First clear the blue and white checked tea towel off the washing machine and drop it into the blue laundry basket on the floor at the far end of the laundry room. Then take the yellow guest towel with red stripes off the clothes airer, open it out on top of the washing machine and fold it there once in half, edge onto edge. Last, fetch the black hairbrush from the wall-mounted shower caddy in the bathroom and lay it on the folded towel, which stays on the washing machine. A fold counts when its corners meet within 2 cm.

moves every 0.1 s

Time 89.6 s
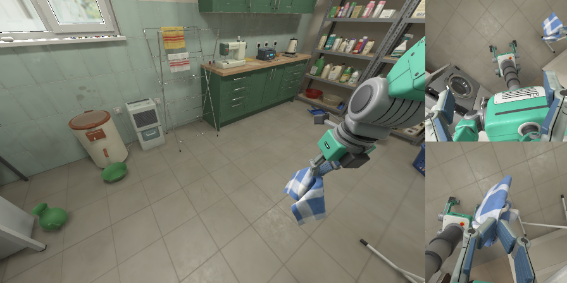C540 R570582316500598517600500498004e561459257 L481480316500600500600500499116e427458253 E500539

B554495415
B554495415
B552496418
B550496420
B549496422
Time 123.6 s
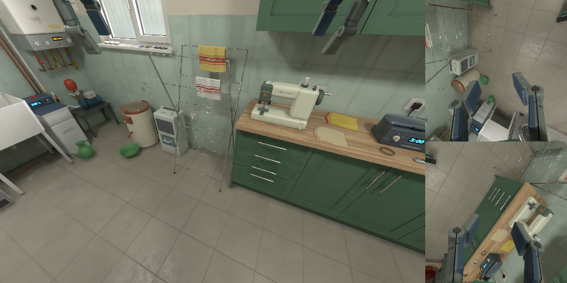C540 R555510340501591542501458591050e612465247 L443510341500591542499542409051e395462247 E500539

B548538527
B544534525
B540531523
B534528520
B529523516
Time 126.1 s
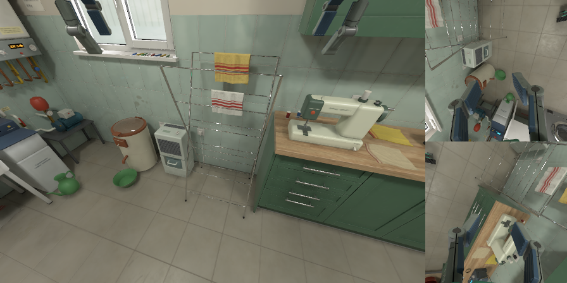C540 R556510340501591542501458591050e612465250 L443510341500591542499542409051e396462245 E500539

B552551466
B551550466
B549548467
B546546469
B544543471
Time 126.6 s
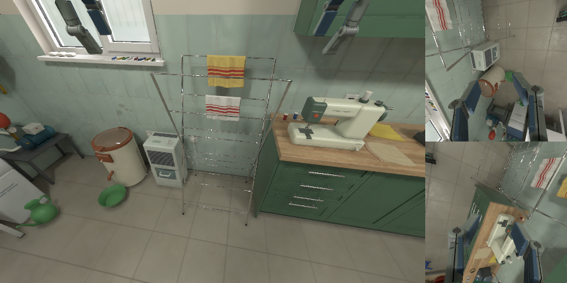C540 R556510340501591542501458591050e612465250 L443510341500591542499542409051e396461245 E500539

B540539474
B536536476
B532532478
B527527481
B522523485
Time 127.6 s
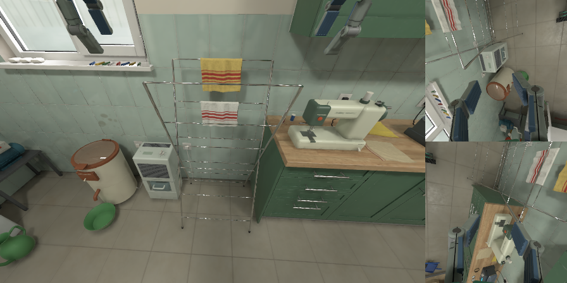C540 R557510340501591542501458591050e611465251 L444510341500591542499542409051e395461248 E500539

hold
hold
hold
hold
hold
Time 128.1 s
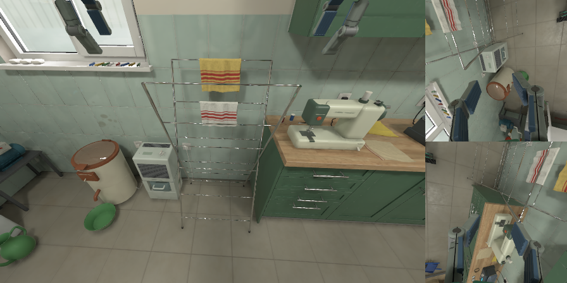C540 R556510340501591542501458591051e609465251 L443510341500591542499542409051e393461249 E500539

hold
hold
hold
hold
B505500500
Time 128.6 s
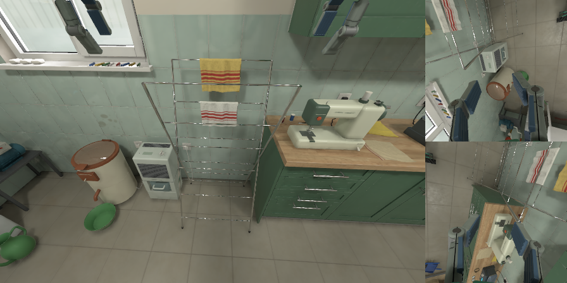C540 R556510340501591542501458591051e609465251 L443510341500591542499542409051e393461249 E500539

B514500499
B525500497
B535500496
B544501495
B552501495
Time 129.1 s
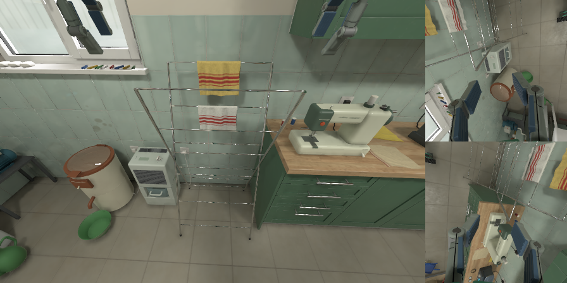C540 R556510340501591542501458591050e609465250 L443510342500591542499542409051e393462247 E500539

B559500494
B564500493
B568500493
B570501493
B568500493
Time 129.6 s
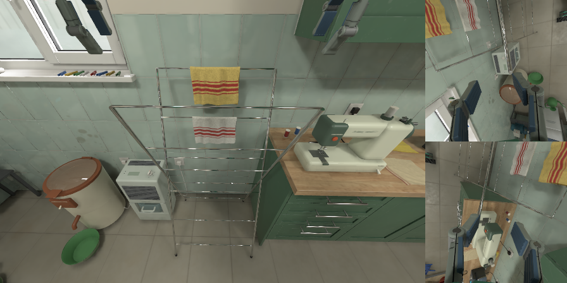C540 R556510340501591542501458591050e609465248 L443510341500591542499542409051e393461245 E500539

B566500493
B563500494
B557501494
B550501495
B541500496
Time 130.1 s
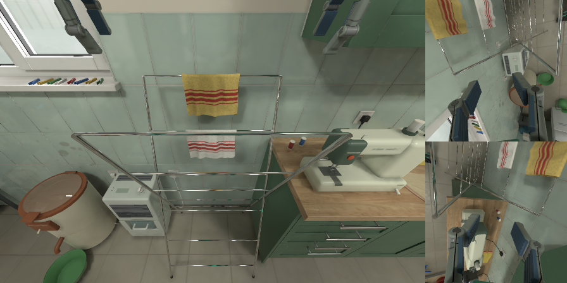C540 R556510340501591542501458591050e609465248 L443510341500591542499542409051e393461245 E500539

B531500497
B521500498
B511500499
hold
hold
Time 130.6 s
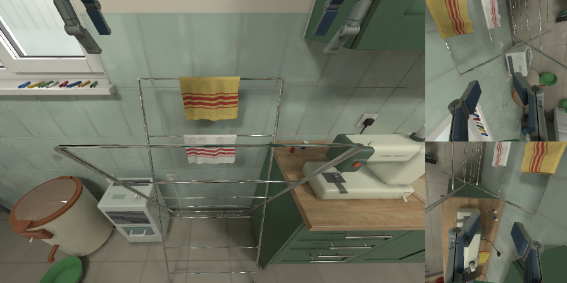C540 R556510339501591542501458591050e610465251 L443510341500591542499542409051e393461248 E500539

hold
hold
hold
R497507508500500501496 L503507508500500499496e498506514
R493515516501500503500 L506515516501500497500e495511524
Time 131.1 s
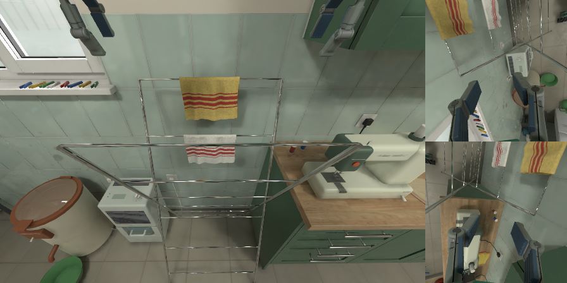C540 R555512342500591542501458591050e609466253 L444512343501591542499542409050e393462251 E500539

R490524527501500504500 L509525526501500496500e499513531
R487531534501500505500 L511532534501500495500
R486535537502501505500 L513535537501499494500
R486535537502501506500 L513535537502499494500
R486534536502500506500 L513534536502500494500
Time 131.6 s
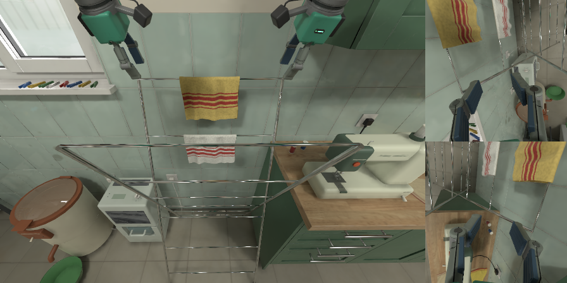C540 R548530360492590543506457590046e604471267 L451529362509590544504543410047e396469267 E500539

R486534536502500506500 L514535536502500494500
R486534536502500506500 L513535536502500494500
R486535535503500507500e492527535 L512536535503499493500
R488536533503501508500 L511537533503499492500
R489537531503501509500 L511538531503500491500
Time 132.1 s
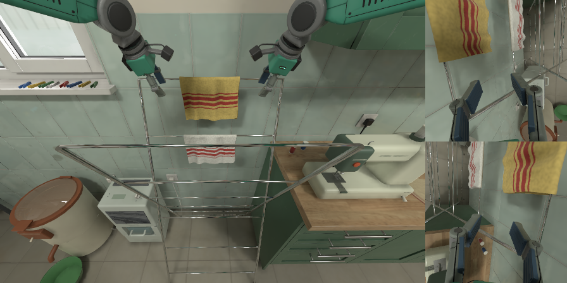C540 R541550380482587546513455589046e599483284 L457550381520587546510545411046e401480284 E500539

R490537528503501510500 L510537528503500491500
R492538526503500510500 L508537526503499490500
R493538523504500511500 L507538523503499489500
R494538522504501512500 L506540522503499488500
R494539522504501512500 L505540521504499487500
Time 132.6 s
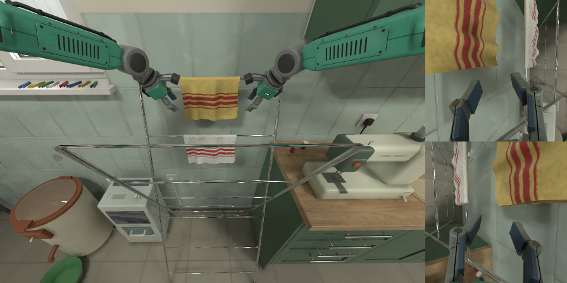C540 R537571394466579551522455586046e599499296 L462571395535579549520545413047e401497297 E500539

R495540521503501513500 L505540521504499487500
R495540521503501513500 L505540521503499488500
R496537520504501512500 L505538520503499488500
R497530516504501510500 L504531516503499490500
R498521510503501507500 L502521511503499493500
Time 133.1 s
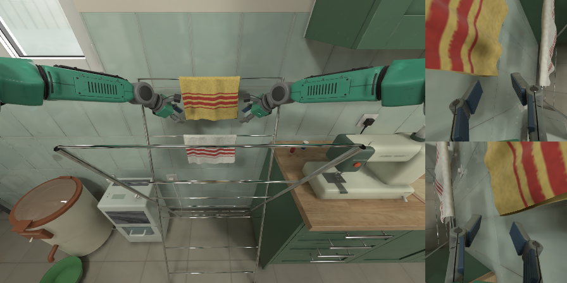C541 R535591404452569555532456584046e601522304 L464592405549569553530544415047e398521305 E500539

R498509504501501504500 L501509504502499496500
R499500499501500502500
hold
hold
hold
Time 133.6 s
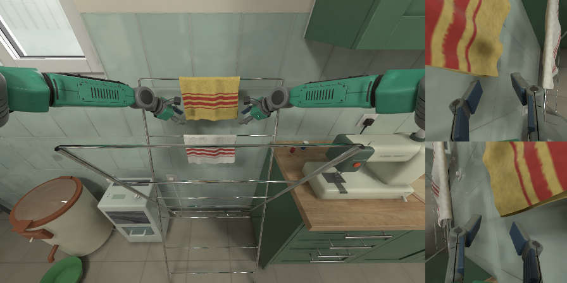C540 R535593405450567555534456583046e601526305 L464593406550567554532544416046e398525307 E500539

R500499499
R499496500 L500497499
R498491502500501500500 L501493499
R497488503 L502490499
R497489503 L502490499
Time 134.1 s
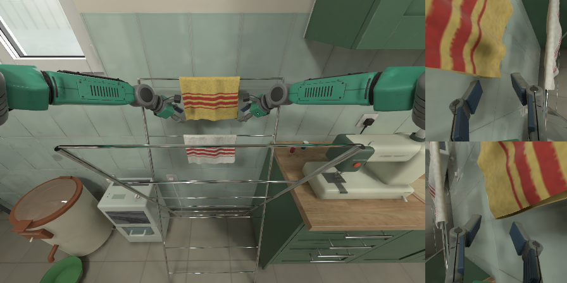C540 R534590407451567556534456583046e600526305 L465591407550567554532544416047e398524307 E500539

R496492502 L504492500
R495495500 L507495499
R493498498 L509498498
R493499498 L509499498
R493499499 L509499499
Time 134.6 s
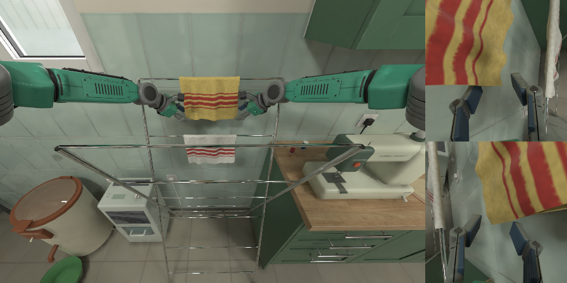C540 R531589408451567556534456583046e598525306 L468590407550567554532544416047e401523307 E500539

R494499501 L508499500
R495500504 L507500501
R496501507 L507501502
R495502508 L506502502
R493501506 L505501502
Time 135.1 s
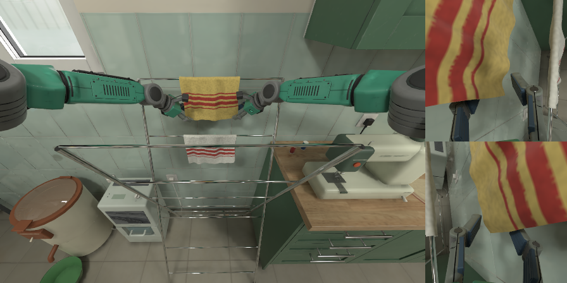C540 R528590412451567556534456583046e593529308 L472591409550567554532544416046e404525309 E500539

R491500503 L504500502
R491500500 L503500501
R493500499 L502500500
hold
hold
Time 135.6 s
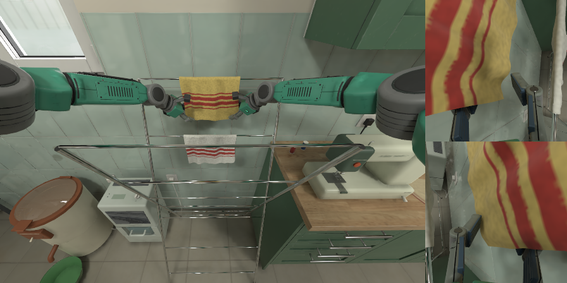C540 R525591413451567556534456583047e589531309 L473592410550567554532544416046e407527309 E500539

hold
R501497497500500500460 L500498498501501500460
R500498497500500500460 L500498498500501500460
R500498498500500500460 L500498498500500499460
hold
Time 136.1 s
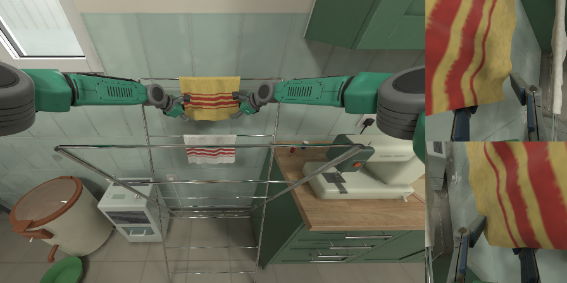C540 R525591413451567556534456583021e589531309 L473592410551567554532544416035e406528309 E500539

R500498498500500500490 L500498498500500500460
R500498498500500500495 L500498497500500500476
R500498498500500500494
R500498498501500500490
R500498497501500500490e499509501
